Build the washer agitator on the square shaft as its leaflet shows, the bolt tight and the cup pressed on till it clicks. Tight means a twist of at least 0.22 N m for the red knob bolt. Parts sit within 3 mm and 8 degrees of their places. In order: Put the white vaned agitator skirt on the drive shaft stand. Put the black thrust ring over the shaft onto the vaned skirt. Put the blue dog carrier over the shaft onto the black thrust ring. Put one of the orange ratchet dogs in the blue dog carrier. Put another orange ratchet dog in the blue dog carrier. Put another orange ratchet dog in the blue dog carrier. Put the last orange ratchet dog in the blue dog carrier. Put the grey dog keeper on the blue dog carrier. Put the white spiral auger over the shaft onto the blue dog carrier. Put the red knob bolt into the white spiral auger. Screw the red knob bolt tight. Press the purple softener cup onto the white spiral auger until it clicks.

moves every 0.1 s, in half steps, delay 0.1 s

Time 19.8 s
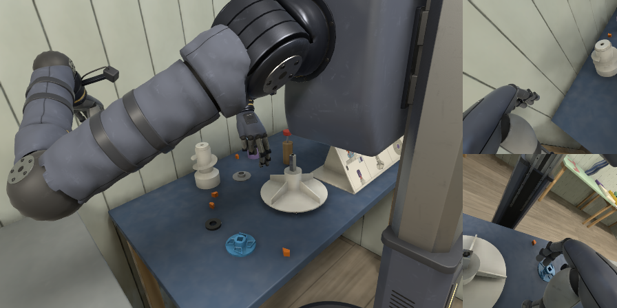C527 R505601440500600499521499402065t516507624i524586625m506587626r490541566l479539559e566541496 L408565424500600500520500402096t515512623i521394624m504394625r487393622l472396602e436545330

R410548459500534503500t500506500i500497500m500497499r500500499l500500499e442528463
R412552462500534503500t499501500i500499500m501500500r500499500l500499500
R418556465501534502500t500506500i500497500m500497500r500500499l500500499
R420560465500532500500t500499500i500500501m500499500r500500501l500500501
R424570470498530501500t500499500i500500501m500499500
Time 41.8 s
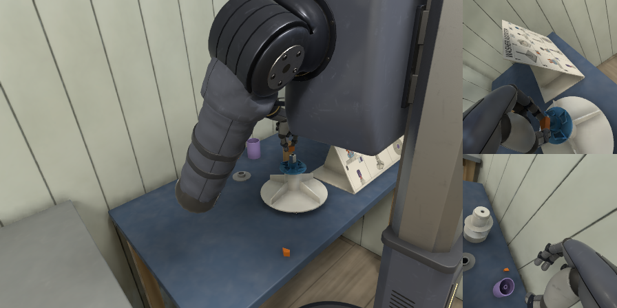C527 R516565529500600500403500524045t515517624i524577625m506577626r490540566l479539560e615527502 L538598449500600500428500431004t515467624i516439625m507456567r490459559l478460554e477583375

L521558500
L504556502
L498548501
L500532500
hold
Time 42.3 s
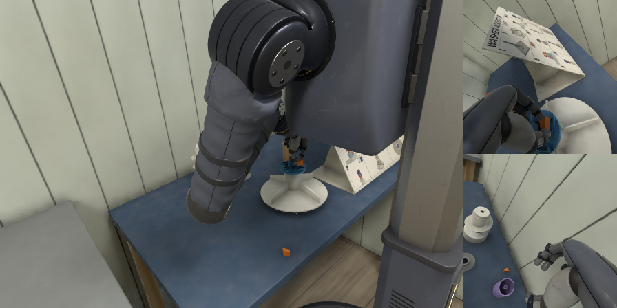C527 R516565529500600500403500524045t515517624i524577625m506577626r490540566l479539560e615527502 L541611449500600500431500428004t515467624i516439625m507456567r490459559l478460554e480586370

L500502500
hold
hold
L500498500500494500500
L501498502500490500500t501495499m500500499r499499499
hold
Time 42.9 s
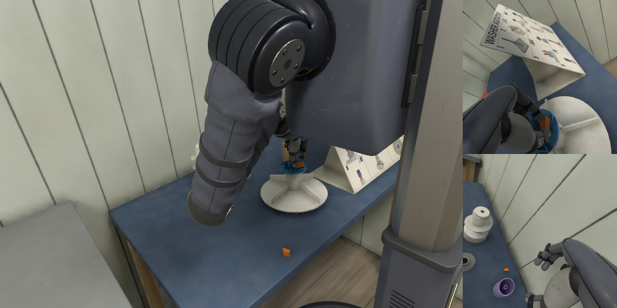C527 R516565529500600500403500524045t515517624i524577625m506577626r490540566l479539560e615527502 L540611449500600500433500425004t515467624i516439625m507456567r490459559l478460554e481586370

L501498502
hold
L500500500
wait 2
L502502499502502499500
L502504499
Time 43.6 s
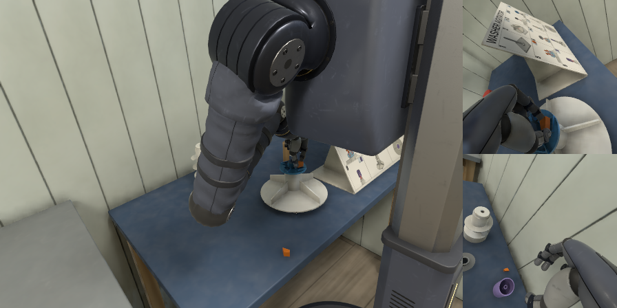C527 R516565529500600500403500524045t515517624i524577625m506577626r490540566l479539560e615527502 L541611450500600500434500425004t515467624i516439625m507456566r490458559l478460554e481587370

L500506500
L500506500
L500506500
hold
hold
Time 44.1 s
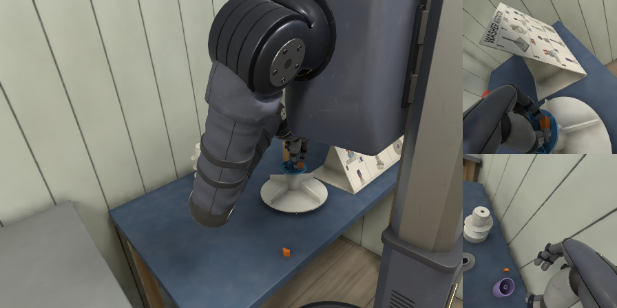C527 R516565529500600500403500524045t515517624i524577625m506577626r490540566l479539560e615527502 L541612450500600500433501426002t516466624i516440625m507456566r489458559l478460554e481587369

Li500504499
hold
hold
L499500498
L499502498t501496499i501504499
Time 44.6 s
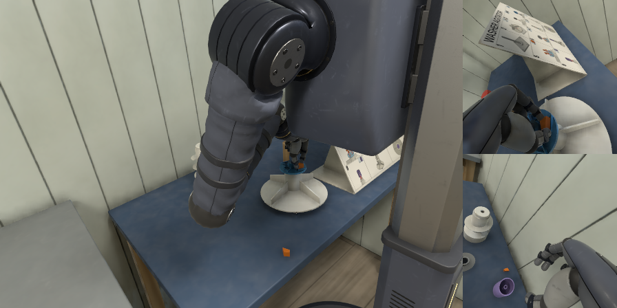C527 R516565529500600500403500524045t515517624i524577625m506577626r490540566l479539560e615527502 L541612450500600501433501426004t516467624i515439625m507456566r489458559l478460554e481587369

Lt500499500i500501500
L500502500t500503500i500497500
L500502500t499504500i499496500
L500498500t500505500i500495500
L499480498t500505500i499495500
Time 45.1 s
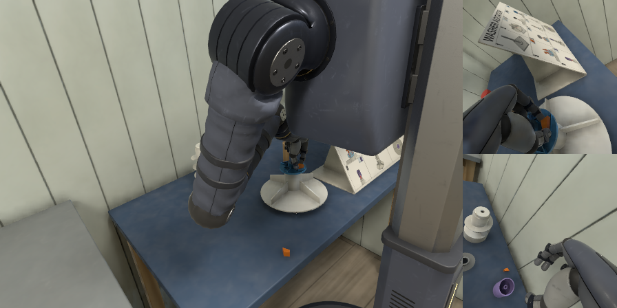C527 R516565529500600500403500524045t515517624i524577625m506577626r490540566l479539560e615527502 L541613449500600500433501426007t515469624i515437625m507456566r489458559l478460554e481587369

L497456500t500505500i500496500m500500502r500500502l500500502
L493434501m500499504r500499503l500500503
L484424503i500498500r501502506e493488532
L454434510m500499504e480484525
L423452518498500501500t500501500l500500502
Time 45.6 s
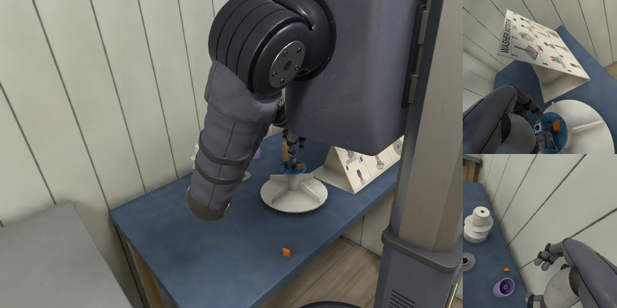C527 R516565529500600500403500524045t515517624i524577625m506577626r490540566l479539560e615527502 L538598450501600501433501426014t515473624i515433625m507455570r490459563l478460557e478584375

L402474520r500500502
L393494520500498500500m499501503l501501503
L393510520
L396518520t500501500i500499500m500500501l501501501
L398528522m500500501
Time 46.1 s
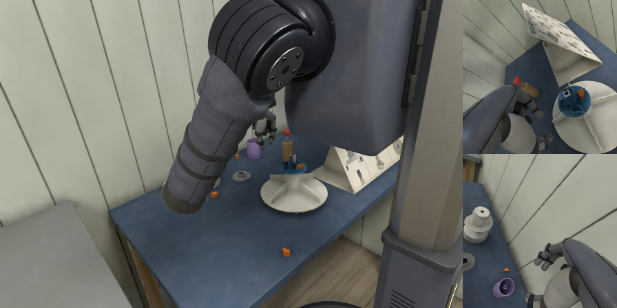C527 R516565529500600500403500524045t515517624i524577625m506577626r490540566l479539560e615527502 L511595455500600501434501425014t515474624i515432625m506456574r490460566l479461560e465578371

L396536523498498501500
L400542522
L403550519500498500500
L411560516
L419568513t500501500
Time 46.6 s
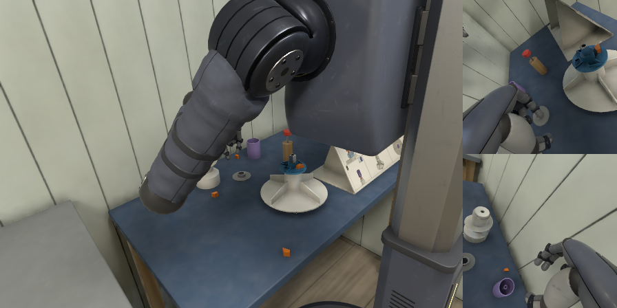C527 R516565529500600500403500524045t515517624i524577625m506577626r490540566l479539560e615527502 L485606460500600500435500424016t515475624i515431625m506456574r490460566l479461560e458574367

L429580513501498502500
L441588511
L464588507
L484578503
L497564500
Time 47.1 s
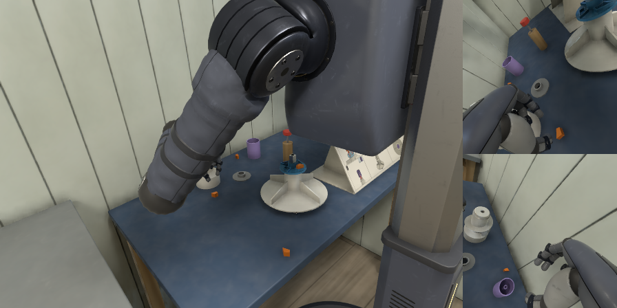C527 R516565529500600500403500524045t515517624i524577625m506577626r490540566l479539560e615527502 L470628463500600500435500424016t515476624i515431625m506456574r490460566l479461560e461576369

L502548499
L503526500
hold
hold
hold
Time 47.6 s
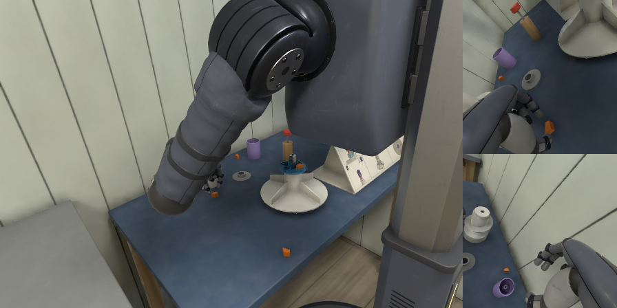C527 R516565529500600500403500524045t515517624i524577625m506577626r490540566l479539560e615527502 L470636463500600500435500424016t515476624i515431625m506456574r490460566l479461560e463577370

L500510500
L500520503t500497500i499503500
L503524503t500493500i500507500
L503522503t500496500i500503500m500500499r500500499l500500499
Lt500499500m500501500r499500500l500500501
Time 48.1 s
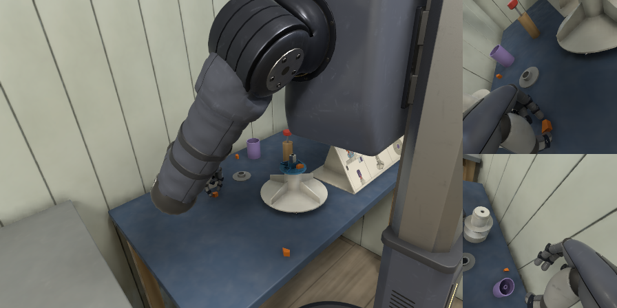C527 R516565529500600500403500524045t515517624i524577625m506577626r490540566l479539560e615527502 L470641464500600500435500424009t515471624i515436625m506456574r490460566l479461559e464578371

L500504500t500497500i500504500m500501500l500500501
Li500503500m500500501r500500501
Li500504500m500499500
Lt500501500i500501500m500499500l500500499
Lt500497499i500504499m500500498r500500498l500500498
Lm500500497r500500497l501500497
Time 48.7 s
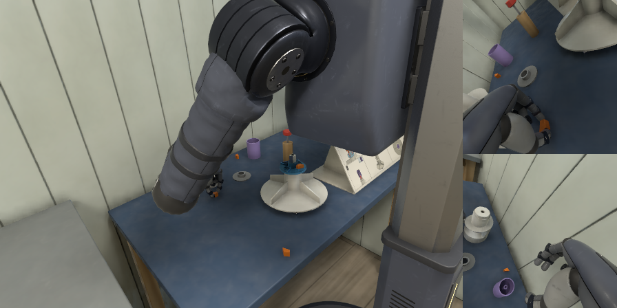C527 R516565529500600500403500524045t515517624i524577625m506577626r490540566l479539560e615527502 L470642464500600500435500424006t515469624i516439625m506456574r490460566l479461560e464578371

Lm500500497
L500496500m500500497r500500497l501500497
L500478500m500500497
L500456500m500500497r500499498l500499498
L503430500500502500500r500499498
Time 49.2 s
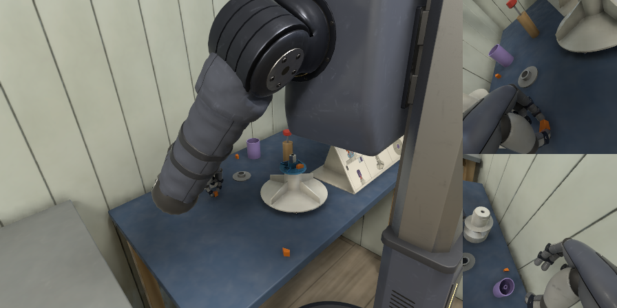C527 R516565529500600500403500524045t515517624i524577625m506577626r490540566l479539560e615527502 L470638464500600500435500424005t515468624i516440625m506456570r490460562l479461556e463577370

L507412499
L510400499
L516398500
L524396501499502498500
L531400500t501496499i501503499m500500499
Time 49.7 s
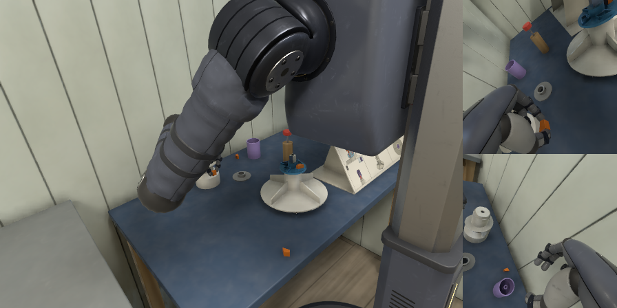C527 R516565529500600500403500524045t515517624i524577625m506577626r490540566l479539560e615527502 L473614464499600501435500424005t515468624i516440625m506456568r490459561l479460555e457573369

L540402498i501504499l500500499
L550406494499502498500m500500498r500499499
L563412494
L573418493500502500500t500496499
L583430495500502500500r499500499
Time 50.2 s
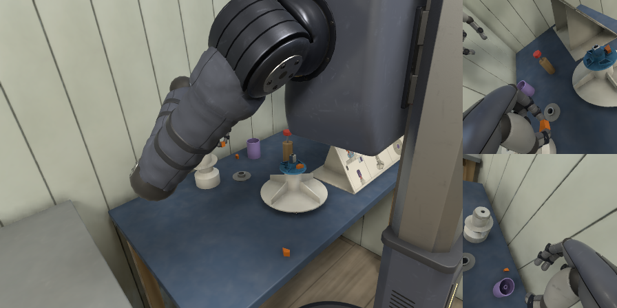C527 R516565529500600500403500524045t515517624i524577625m506577626r490540566l479539560e615527502 L486589463500600500434500425005t515468624i516440625m506456567r490458560l479460554e455569375

L591444496
L600462494499502498500
L604480493499504498500e521494540
L604504490e523500530
L600524488500502500500
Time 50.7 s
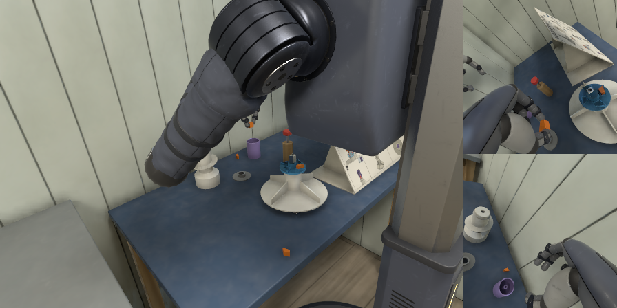C527 R516565529500600500403500524045t515517624i524577625m506577626r490540566l479539560e615527502 L512578461500600500432500427005t515468624i516440625m506456567r490458559l478460554e461568386

L590550489
L576570493500502500500
L553590497
L531596500
L514586498
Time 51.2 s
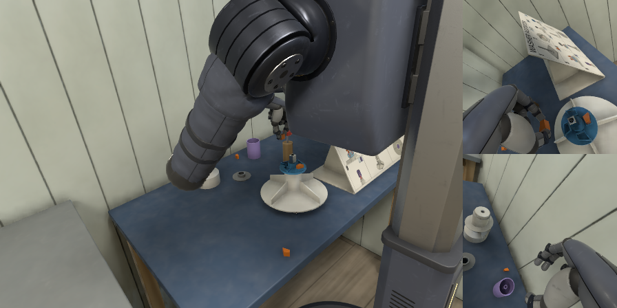C527 R516565529500600500403500524045t515517624i524577625m506577626r490540566l479539560e615527502 L532595460500600499431499428005t515468624i516440625m506456567r490458559l478460554e471577383

L503568497
L500550497
L500538497
L500522500
hold
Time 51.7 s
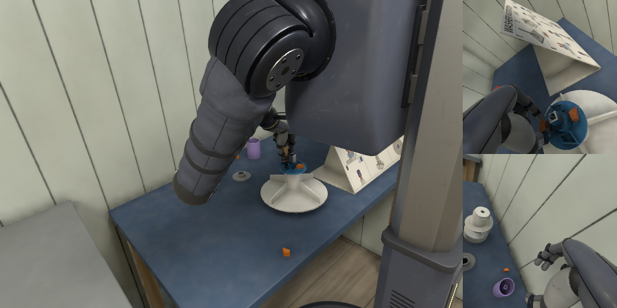C527 R516565529500600500403500524045t515517624i524577625m506577626r490540566l479539560e615527502 L533611459500600499431499428005t515468624i516440625m506456567r490458559l478460554e473580379

hold
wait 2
L501498502500496500500
L503498503503492500500
hold
L500500500500498500500
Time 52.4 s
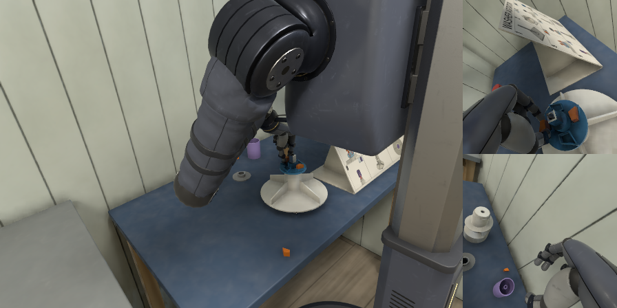C527 R516565529500600500403500524045t515517624i524577625m506577626r490540566l479539560e615527502 L533611460500600501434500425005t515468624i516440625m506456567r490458559l478460554e474580378

hold
L500500500
hold
L502502499t502496499
L502504499
L502506499
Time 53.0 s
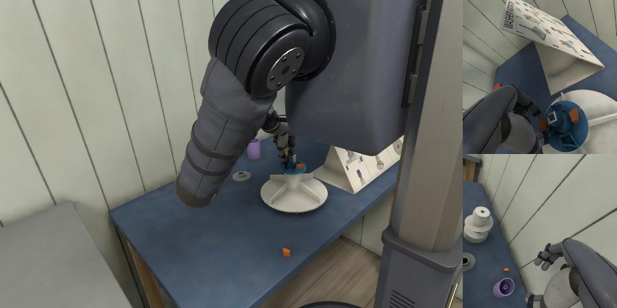C527 R516565529500600500403500524045t515517624i524577625m506577626r490540566l479539560e615527502 L533611460500600500434500425005t516468624i516440625m506456567r490458559l478460554e474581378

L500506500
L500508500
L499506498t499497499
L499504498t499498500
hold
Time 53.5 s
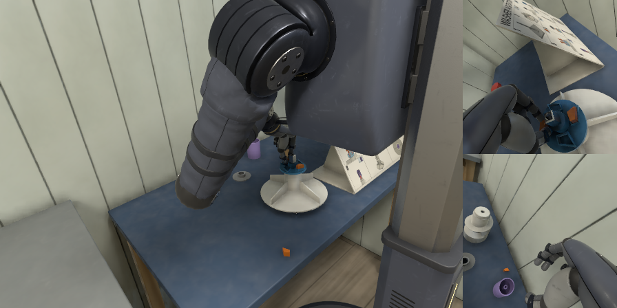C527 R516565529500600500403500524045t515517624i524577625m506577626r490540566l479539560e615527502 L533613460500600500434500425001t516465623i516442624m506456566r489458559l479460554e474581378

hold
Lt500498500i500502500
hold
L502500499t500499500i500501500
Lt500501500i500499500
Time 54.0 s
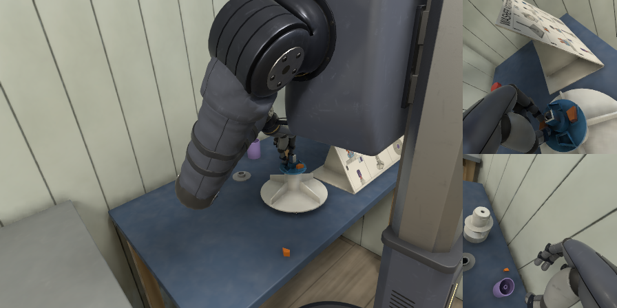C527 R516565529500600500403500524045t515517624i524577625m506577626r490540566l479539560e615527502 L533613460500600500434500425001t516465624i516442625m506456566r489458559l479460554e474581378

Lt500502500i500498500
L502500499t500503500i500497500
Lt500504500i500496500
hold
Li500497500m500500501r500500501l500500501
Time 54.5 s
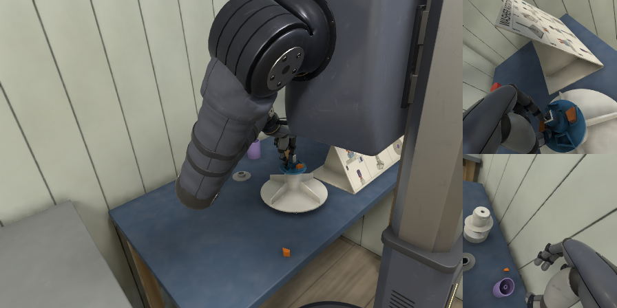C527 R516565529500600500403500524045t515517624i524577625m506577626r490540566l479539560e615527502 L534613460500600500434500425007t516470624i516438625m506456566r489458559l478460554e474581377

Lt500502500i499497500m500501503r500501503l500501502
L500496500t500502500i499497500m500502504r501502503l500501504
L500478500i499497500m500502504r501502504l501501504
L500456500t499502500m500501503
L498434494500504500500m500500502r500500502
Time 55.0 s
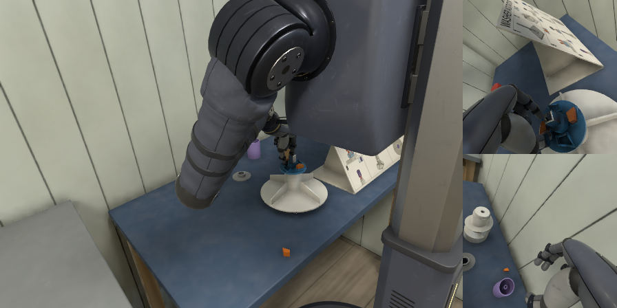C527 R516565529500600500403500524045t515517624i524577625m506577626r490540566l479539560e615527502 L534610460500600500434500425011t516472624i515434625m507458571r490460563l479461558e474580379

L494426481500510500500i500499500m500499502r500500502l500500501
L487444445500518500500
L480472412498526501500r500499502
L476498392498532501500m500499501
L477516386499538498500t500501500i499499500m500499501
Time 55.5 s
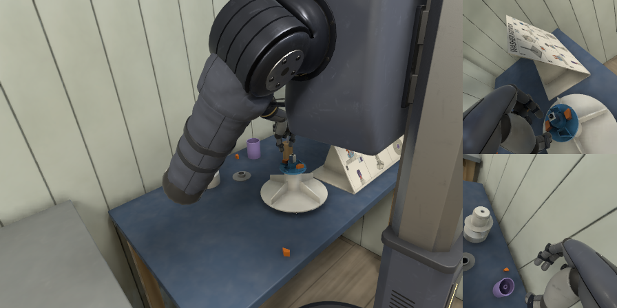C527 R516565529500600500403500524045t515517624i524577625m506577626r490540566l479539560e615527502 L531596446499600501423500436013t515474624i515432625m507457573r491460566l479461559e464577372

L478528388499540498500
L483536391497542500500
L486544394497542500500
L484548398499542498500t500501500
L482554402499542498500
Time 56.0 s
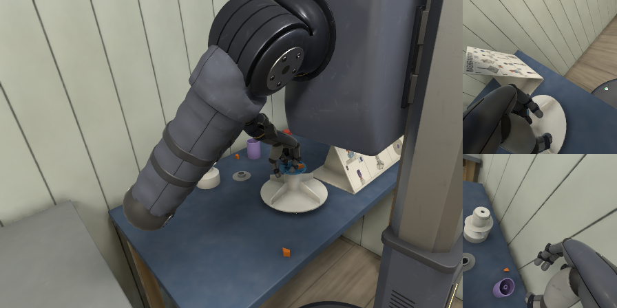C527 R516565529500600500403500524045t515517624i524577625m506577626r490540566l479539560e615527502 L526605417500600500405500468015t515474624i515431625m507457574r490460566l479461559e453573350

L482562405498540501500
L482570408498538501500
L483576415499534498500i500499500
L487580438499528498500
L492580460500522500500
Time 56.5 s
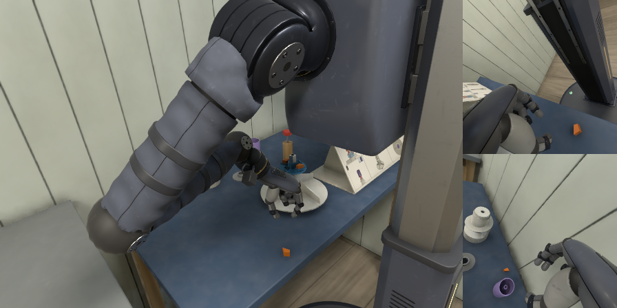C527 R516565529500600500403500524045t515517624i524577625m506577626r490540566l479539560e615527502 L522623393500600500400500502016t515475624i515431625m507457574r490460566l479461559e450568334

L496568480
L499550493
L502526499
hold
L500500500
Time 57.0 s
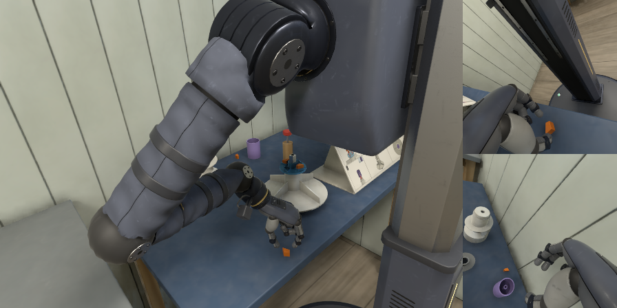C527 R516565529500600500403500524045t515517624i524577625m506577626r490540566l479539560e615527502 L521636389500600500400500510016t515475624i515430625m507456574r490460566l479461559e452570333

hold
L500502500
L501510502500502500500
L504520502t500497500i500503500
L503524503t500494500i500507500
L500522500t501497500i501504500m500500499r500500499l500500499
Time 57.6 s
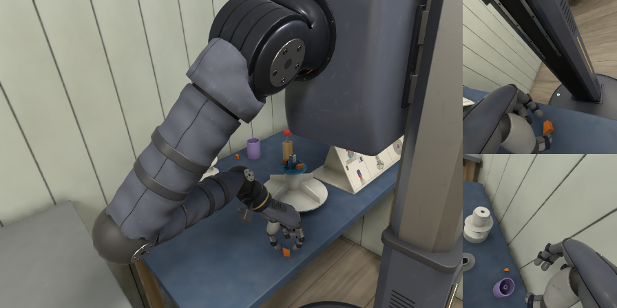C527 R516565529500600500403500524045t515517624i524577625m506577626r490540566l479539560e615527502 L521640390500600500401500510013t515473624i515433625m507456574r490460566l479461559e454571334

Li500502500m499500500r499500500l501500500
L502504499t500497500i500504500
Lt500497500m500500501l500500501
L500500500i500504500
Li500501500
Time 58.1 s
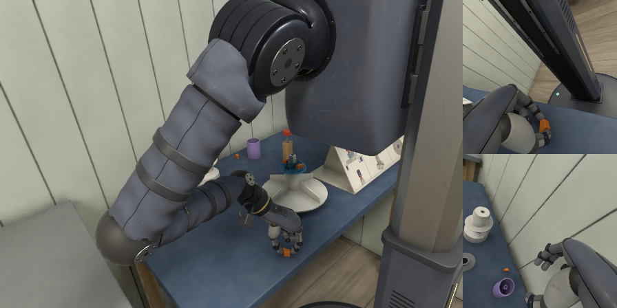C527 R516565529500600500403500524045t515517624i524577625m506577626r490540566l479539560e615527502 L521642390500600500401500510006t515469624i515438625m506457574r490460566l479461560e454571334

Lt500497499i501504499m500500499r500500499l500500499
Lt500496499i501505498m500500497r500500497l501500497
Lt500496499
L500496500i500504499m500500497r500500497
L501478502m500500497r500500497l501499498
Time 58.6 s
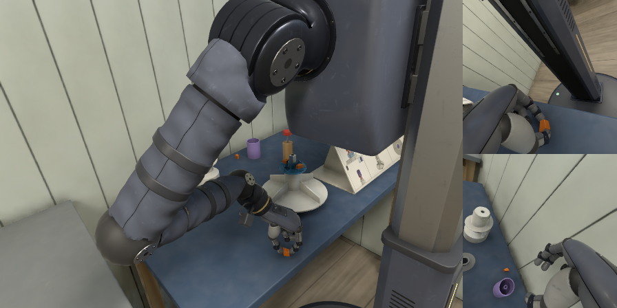C527 R516565529500600500403500524045t515517624i524577625m506577626r490540566l479539560e615527502 L521641390500600500401500510005t515468624i516440625m507456571r490460563l479461557e454571334

L502458506500502500500m500500497
L507436523500508500500m500500497r500499497l500499498
L512420542500514500500t501496499
L519418560498520501500t501495499m500500498l500499499
L524424569498522501500r500499499
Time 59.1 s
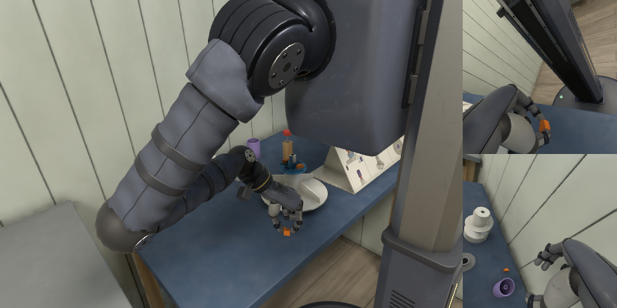C527 R516565529500600500403500524045t515517624i524577625m506577626r490540566l479539560e615527502 L524622400500600500402500522005t515468624i516440625m507456567r490459560l478459554e452571345

L528430576500524500500r500499499l500500499
L526434580500524500500e525506615
L526438583500526500500
L526442589500526500500
L527446593500526500500
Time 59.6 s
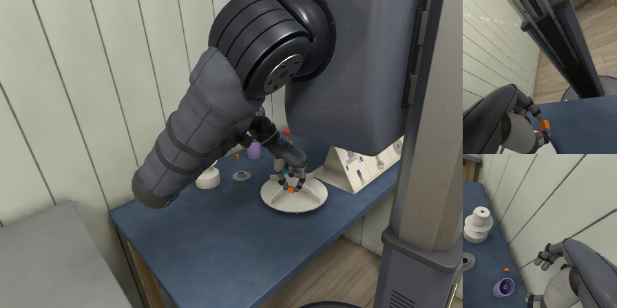C527 R516565529500600500403500524045t515517624i524577625m506577626r490540566l479539560e615527502 L531607420500600501409500542004t515468624i516440625m507456567r490458559l478460554e458571376

L529450593498526501500
L529456593500524500500
L528462594500524500500
L528470594500524500500e546434600
L529482593500522500500e540414597
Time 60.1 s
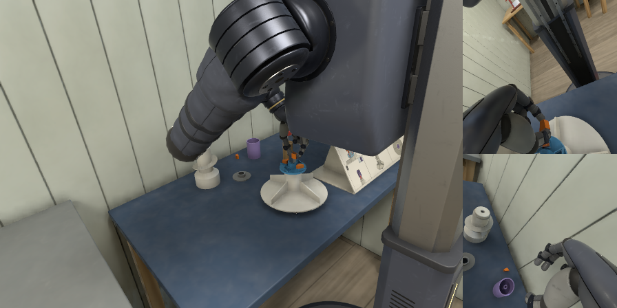C527 R516565529500600500403500524045t515517624i524577625m506577626r490540566l479539560e615527502 L538596445500600499421500562004t515468624i516440625m507456567r490458559l478460554e471559405

L523510580503516500500e539424577
L518536561503512500500e543460547
L509552532e535496520
L503554510502502499500e523514502
L500550500
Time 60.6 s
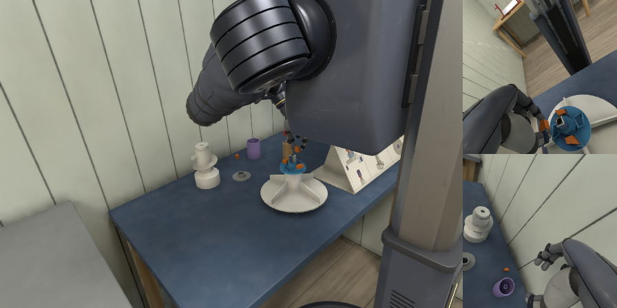C527 R516565529500600500403500524045t515517624i524577625m506577626r490540566l479539560e615527502 L542605459500600500428500569004t515468624i516440625m507456567r490458559l478460554e480550416

L502540499
L502524499
hold
hold
hold
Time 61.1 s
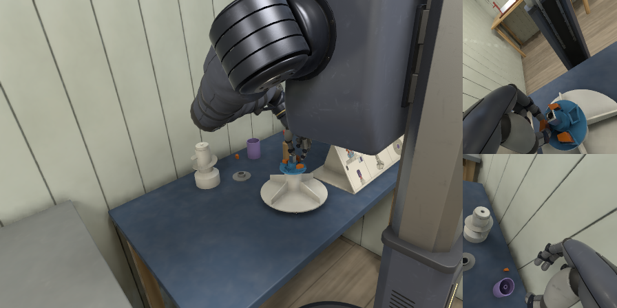C527 R516565529500600500403500524045t515517624i524577625m506577626r490540566l479539560e615527502 L542610458500600500428500569004t515468624i516440625m507456567r490458559l478460554e482553416

hold
hold
hold
L502502499
hold
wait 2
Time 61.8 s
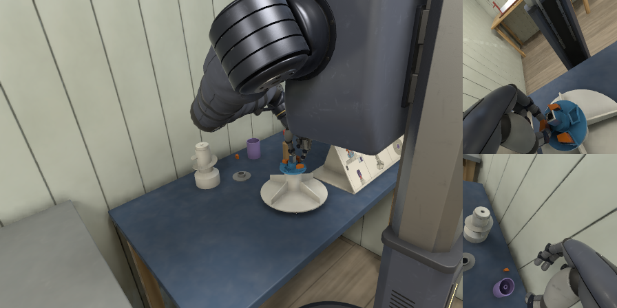C527 R516565529500600500403500524045t515517624i524577625m506577626r490540566l479539560e615527502 L542611458500600500428500569004t515468624i516440625m507456567r490458559l478460554e482553415

hold
L502502499
L500504500
L500506500
L500508500
L500508497
hold
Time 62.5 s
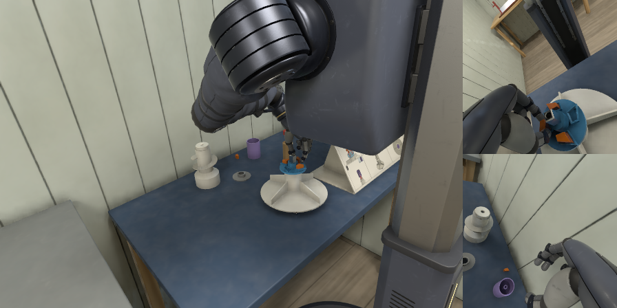C527 R516565529500600500403500524045t515517624i524577625m506577626r490540566l479539560e615527502 L543612458500600500428500569004t515468624i516440625m507456567r490458559l478460554e482554415

hold
Li501504499
Lt500497499
hold
Rt500497501i499504501m500496498
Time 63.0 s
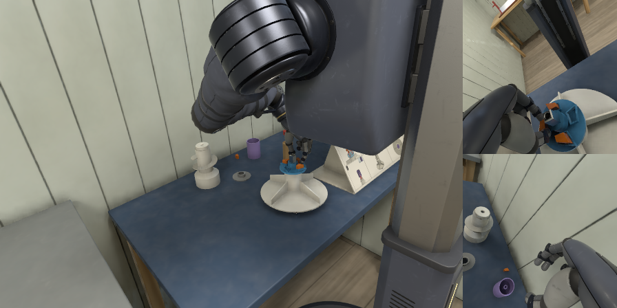C527 R516565529500600500403500524045t515517624i524577625m506577626r490540566l479539560e615527502 L542612458500600500428500569004t515468624i516440625m507456567r490458559l478460554e482554415

Rt500488502i497514502m499482487
Rt500478500i495522500m499469468 L500500500
Rt500476498i493521498m500472459
Rt500482497i494516496m501485466
Rm501498482
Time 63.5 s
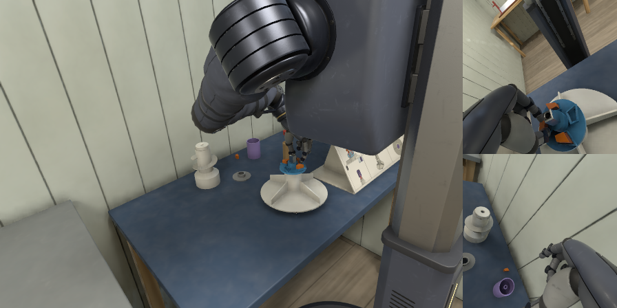C527 R516565529500600500403500524067t515491624i517602625m505544584r490540566l479539560e615527502 L542613458500600500428500569002t516466623i516442625m507456567r490458559l478460554e482554415

Rm501499491
Rm500500495
hold
hold
hold
